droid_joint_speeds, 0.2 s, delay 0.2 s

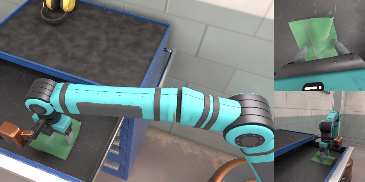R joints -12 30 69 0 81 -78, 928 178 869, 0 0 -100, -100 0 0, 86. Camera 578 506 1667, 16 -61 -78, -94 -34 7

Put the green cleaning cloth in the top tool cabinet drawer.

[0.00, 0.00, -0.04, 0.00, 0.05, 0.00, 0.20]
